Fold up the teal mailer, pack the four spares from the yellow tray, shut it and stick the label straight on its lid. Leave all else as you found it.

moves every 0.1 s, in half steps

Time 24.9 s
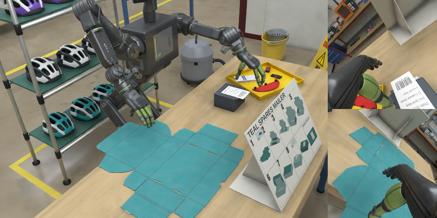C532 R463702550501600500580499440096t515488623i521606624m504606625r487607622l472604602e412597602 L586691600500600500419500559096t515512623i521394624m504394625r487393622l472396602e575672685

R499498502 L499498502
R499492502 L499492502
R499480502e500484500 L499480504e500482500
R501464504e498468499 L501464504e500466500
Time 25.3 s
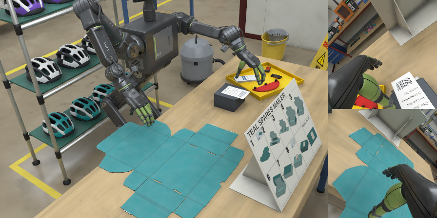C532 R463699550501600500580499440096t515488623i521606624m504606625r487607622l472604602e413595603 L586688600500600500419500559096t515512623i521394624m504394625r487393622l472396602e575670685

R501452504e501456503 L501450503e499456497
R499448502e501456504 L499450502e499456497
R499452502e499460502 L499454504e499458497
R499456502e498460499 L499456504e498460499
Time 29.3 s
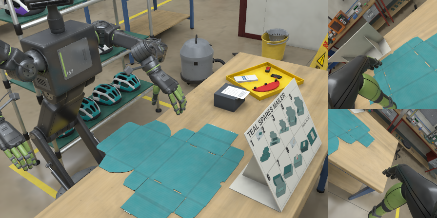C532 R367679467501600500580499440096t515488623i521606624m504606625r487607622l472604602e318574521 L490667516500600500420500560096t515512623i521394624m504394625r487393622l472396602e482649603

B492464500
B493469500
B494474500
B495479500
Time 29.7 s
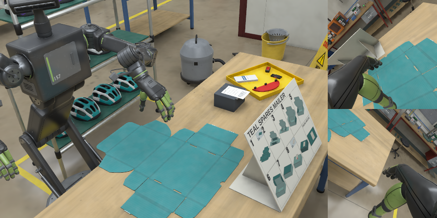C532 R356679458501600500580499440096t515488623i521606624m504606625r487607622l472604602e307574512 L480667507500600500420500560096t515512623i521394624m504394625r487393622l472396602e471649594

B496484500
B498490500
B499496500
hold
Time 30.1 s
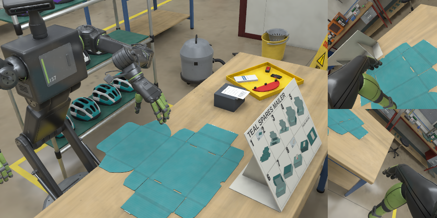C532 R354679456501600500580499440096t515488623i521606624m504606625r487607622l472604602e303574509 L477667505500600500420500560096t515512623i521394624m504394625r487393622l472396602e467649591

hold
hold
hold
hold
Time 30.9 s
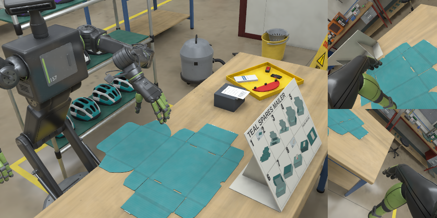C532 R354679456501600500580499440096t515488623i521606624m504606625r487607622l472604602e303574509 L477667505500600500420500560096t515512623i521394624m504394625r487393622l472396602e467648590

R502496501499500497500
R506496496498500495500
R513494492494502492500
R521490488493502489500
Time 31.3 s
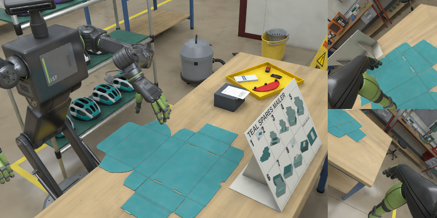C532 R356678454506600498579494439096t515488623i521606624m504606625r487607622l472604602e300576508 L477667505500600500420500560096t515512623i521394624m504394625r487393622l472396602e467648590

R529486485492504487500
R534484482489504483500
R538480482488504481500
R545474480488506479500
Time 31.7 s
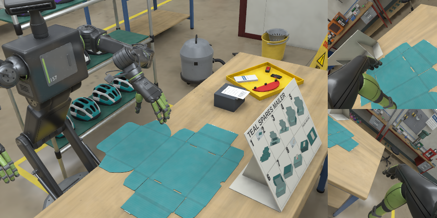C532 R365674449518598490575479438096t515488623i521606624m504606625r487607622l472604602e291584505 L477667505500600500420500560096t515512623i521394624m504394625r487393622l472396602e467648590

R551470482491506478500e450570474
R554468485493504478500e449582469
R559464489493502478500e460588464
R564460493495502479500e470594458
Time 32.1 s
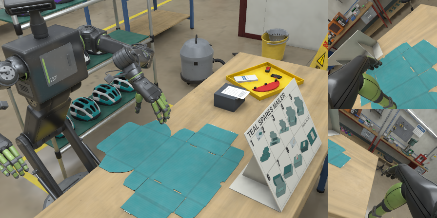C532 R376668446532593485570466437096t515488623i521606624m504606625r487607622l472604602e281601499 L477667505500600500420500560096t515512623i521394624m504394625r487393622l472396602e467649590

R566462500498500480500e483600453
R568466505500496483500e501596449
R569470508500494487500e517594447
R571476510503492491500e530592445
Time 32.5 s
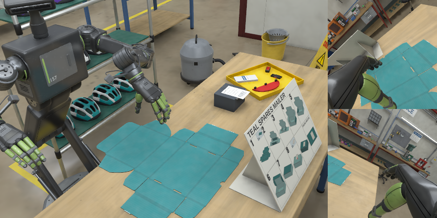C532 R392661446544589485566457438096t515488623i521606624m504606625r487607622l472604602e281622488 L477667505500600500420500560096t515512623i521394624m504394625r487393622l472396602e467649590

R571486515504490495500e545586444
R572496517503488499500
R574506520501486503500
R572518523502484507500
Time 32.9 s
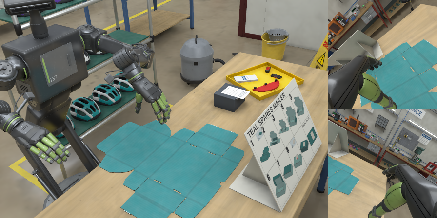C532 R408661449546589492571458443096t515488623i521606624m504606625r487607622l472604602e293639476 L477667505500600500420500560096t515512623i521394624m504394625r487393622l472396602e467648590

R571530527500480513500
R566542534498476518500
R562552541496472522500
R558558546494468523500
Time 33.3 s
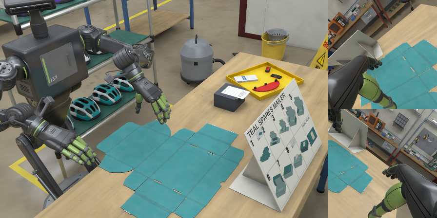C532 R424672457532595500587471461096t515488623i521606624m504606625r487607622l472604602e312653469 L477667505500600500420500560096t515512623i521394624m504394625r487393622l472396602e467648590

R552562550494466523500
R545560552495464521500e575542497
R538556554495464520500e567542503
R533552552494466517500e562534505
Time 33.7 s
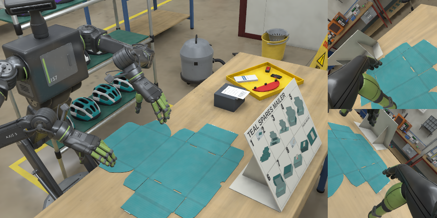C532 R433686468516599502598485488096t515488623i521606624m504606625r487607622l472604602e328661468 L477667505500600500420500560096t515512623i521394624m504394625r487393622l472396602e467648590

R527542550495470515500e555530507
R523534544495472513500e548526508
R518526538497476509500e540518508
R513518530498482506500e529516508
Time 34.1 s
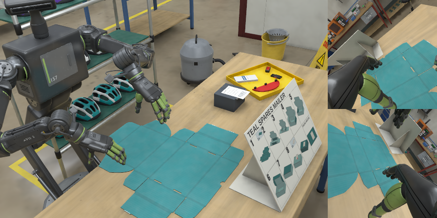C532 R438693477506600501599494508096t515488623i521606624m504606625r487607622l472604602e338667470 L477667505500600500420500560096t515512623i521394624m504394625r487393622l472396602e467648590

R507512522499490504500
R504504512499494502500
hold
R499498504
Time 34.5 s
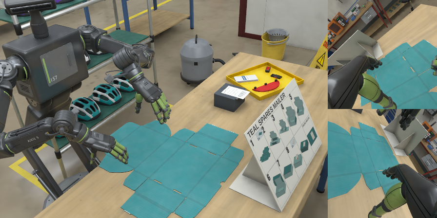C532 R439695479505600501599495512096t515488623i521606624m504606625r487607622l472604602e340668471 L477667505500600500420500560096t515512623i521394624m504394625r487393622l472396602e467648590

hold
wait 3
R499494504
R498494506
hold
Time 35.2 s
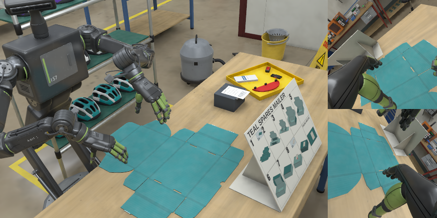C532 R439694479505600501599495512096t515488623i521606624m504606625r487607622l472604602e340668471 L477667505500600500420500560096t515512623i521394624m504394625r487393622l472396602e467648590

hold
hold
Lt509495502i500496498m500499500
Lt540471500i501488494m500489498r500496499l500499499
Lt559440485i504472483m500473493r498485494l497496497
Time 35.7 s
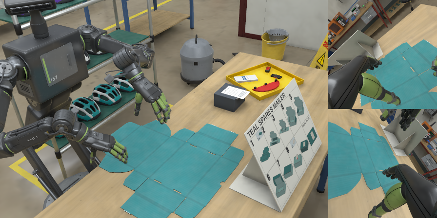C532 R439695479505600501599495512096t515488623i521606624m504606625r487607622l472604602e340668471 L477667505500600500420500560096t527506625i521393624m504391625r487392621l472396602e467648590

Lt549415465i505464474m500465486r497476489l493488491
Lt508411452i505470476m500469483r496473484l489482485
Lt483437463i503486486r497482487l491484485
Lt483471481i501496495m501491492r498491492l494489488
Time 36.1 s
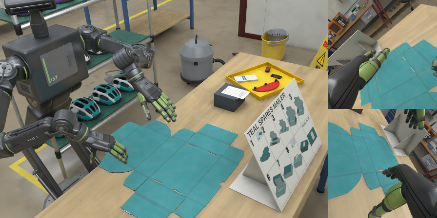C532 R439695479505600501599495512096t515488623i521606624m504606625r487607622l472604602e340668471 L477667505500600500420500560037t569407581i527358599m504353609r484364606l463381590e467648590

Lt490492497i498506506m500500499r499496496l498497496
Lt496508507i492529523m500530517r500512509l499500500
Lt490522512i490562530m499577513r503555517l503530518
Lt480536510i493582520m501598477r506591493l512569509
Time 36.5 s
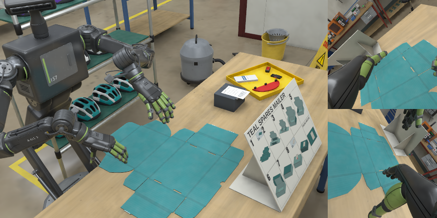C532 R439695479505600501599495512096t515488623i521606624m504606625r487607622l472604602e340668471 L477667505500600500420500560000t559412586i518399625m503404625r484394620l462393599e467648590

Lt467543499m502574456r507583454l516579478
Lt464544496i501536497m502532459r504546450l512554459
Lt467542496i501512497l507518464
Lt470540493i501508498r500501493l504502488
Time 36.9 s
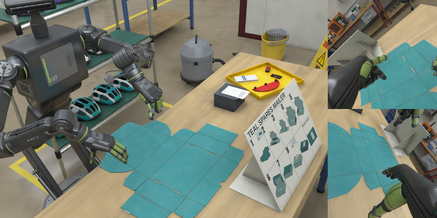C532 R439695479505600501599495512096t515488623i521606624m504606625r487607622l472604602e340668471 L477667505500600500420500560000t552413591i516444627m506457579r490460571l477462563e467648590

Lt472539492m500501498r500500495l501500495
Rt509505502i500504498m500501500 Lt470541490m500501498l500500497
Rt540529500i501512494m500511498r500505499l500501499 Lt481541485i501507498m500501498
Rt559560485i504528483m500527493r498515494l497504497 Li500504499m500499497
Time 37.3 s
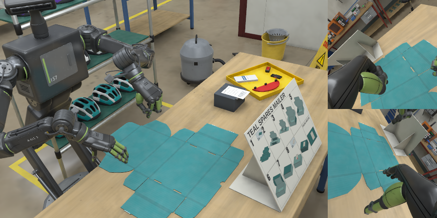C532 R439695479505600501599495512095t539501625i521610623m504612625r487609621l472604602e340668471 L477667505500600500420500560000t531441582i519461621m506458577r490460566l478462560e467648590

Rt549585465i505536474m500535486r497524488l493512491 Lt492516499i499496502
Rt508589452i505530476m500531483r496527484l489518485 Lt493511499i499494502
Rt483563463i503514486r497518488l491516485 Lt493511500i499493503
Rt483530481i501504495m501509492r498509493l494511488 Li498492504
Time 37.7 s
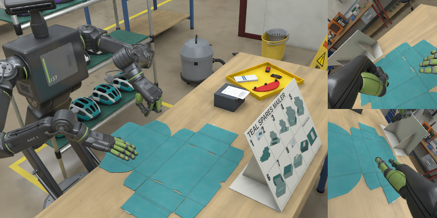C532 R439695479505600501599495512033t565598578i527642598m504648608r483638605l462620589e340668471 L477667505500600500420500560000t531443581i519464619m506456575r490460566l478462560e467648590

Rt490508496i498494506m500500499l498503496 Li498491504
Rt496492507i492471523m500470517r500486509l499500500 Li499492503
Rt491478512i490438530m500423513r503441515l503470518 Li499492504
Rt481464511i493418520m502402477r506408488l512431509 Li498491504
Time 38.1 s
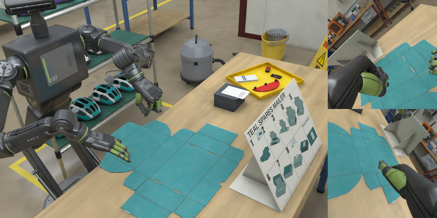C532 R439695479505600501599495512008t556593584i519616619m504617623r483620616l461617592e340668471 L477667505500600500420500560000t531443581i520466618m506456575r490460566l478462560e467648590

Rt469455500i498435506m502426456r507419456l516421478
Rt471463493i500467497m502468459r504458451l512446459 Li498492504
Rt480476493i500489497l507482464 Li498491505
Rt491491496i500499500m500498493r500499492l504498488
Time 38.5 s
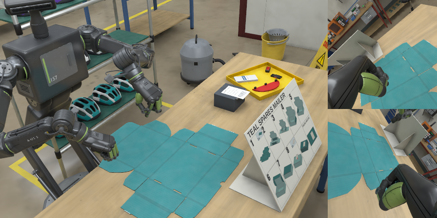C532 R438695479505600501599495512000t526546585i517548625m506543579r490540571l477538563e340668471 L477667505500600500420500560000t531443581i519464620m506456575r490460566l478462560e467648590

R501498503t493497496i500502501m500500495r500500495l501500495 Li498492504
R512516513t498500497l500500497 L508514524500510500500
R527540525t499499498 L522536557498526499500
R537556534 L532550577498534499500
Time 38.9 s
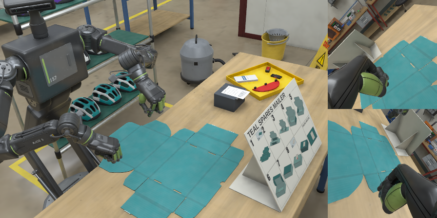C532 R442701482505600502599495512000t522544581i517548625m506543575r490540567l478538560e343670472 L480673512501600500428501569000t531443581i520465619m506456575r490460566l478462559e470653598

R539558535r500500499 L535550580498536499500i498491504
R537556534500502500500 L534548578497536501500
R534556529 L535546576498536499500
R522540521 L535548574498536499500
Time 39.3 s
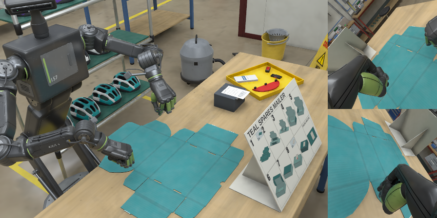C532 R450712488504600502599495511000t521544581i518548625m506543575r490540566l478538559e350677476 L487683527501600498447502585000t531443581i520465619m506456575r490460566l478462559e475662620

R507514509498500499500 L534548571498536499500
L533550573498536499500
L533550573498536499500
L530554566498532499500e491508567
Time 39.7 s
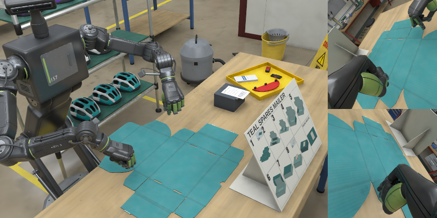C532 R451714489504600501599495511000t521544581i518548625m506543575r490540566l478538559e351678477 L495694543501600497472504596000t531443581i520465619m506456575r490460566l478462559e474666640

R499498502 L523560555498524499500
L516576540500514500500
L509588522500506500500
L503566510
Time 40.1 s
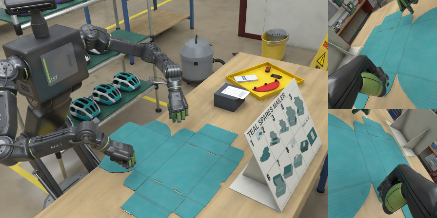C532 R451714489505600501599495511000t521544581i518548625m506543575r490540566l478538559e351678477 L499713552500600496484504599000t531443581i520465619m506456575r490460566l478462559e470671648

L499526502
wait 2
L497498501
hold
R498498499
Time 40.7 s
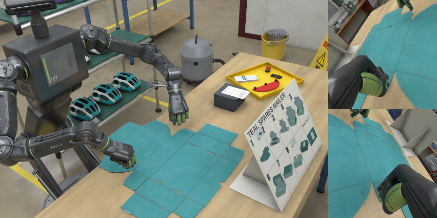C532 R451714489505600501599495511000t521544581i518548625m506543575r490540566l478538559e351678477 L499715552501600496484504599000t531443581i520465619m506456575r490460566l478462559e470672649

R497498497 L497496501
hold
hold
hold
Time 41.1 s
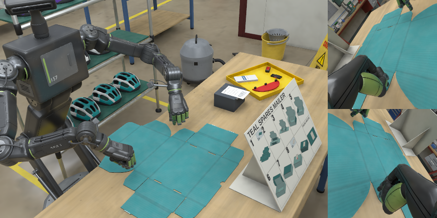C532 R451714489505600501599495511000t521544581i518548625m506543575r490540566l478538559e351678477 L499714552501600496484504599000t531443581i520465619m506456575r490460566l478462559e470672649

R498522506 L494524494
R499542508 L490546486
R500540506 L490544486
R498524506 L494526494500500500500
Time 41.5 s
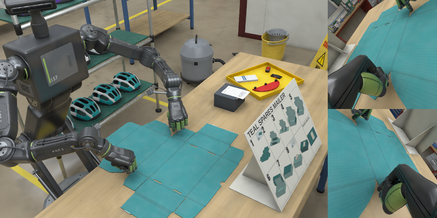C532 R451722490505600501599495511000t521544581i518548624m506543575r490540566l478538559e350681479 L498723549500600496484504599000t531443581i520465619m506456575r490460566l478462559e469675646

R485508507499498502500 L482512502502502501500
R466502511501496504500 L465504509504504501500
R446502515500492506500 L444504514506508500500i498488505
R431502516500490506500 L428504517506510500500i498487506
